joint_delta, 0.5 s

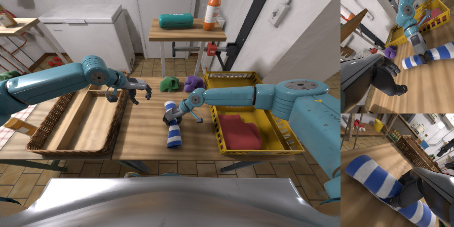R joints 78 25 -107 88 99 -34 -42, 418 -13 24, 0 0 -100, -6 100 0, 27, tips 15 22 125, 21 63 126, 4 65 126. L joints 76 50 -81 111 73 -52 6, 473 133 163, 0 0 -100, -57 82 0, 40, tips 15 -19 124, 21 -75 125, 4 -74 126. Torso joints 338. Base. Head 0 57. Camera 127 0 580, 54 0 -84, 0 -100 0

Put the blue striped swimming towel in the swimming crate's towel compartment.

R508503502509498495509479t500503499i500487499m500491500 L500500500500500500500499t500500500i500500500m500500500 B500500500
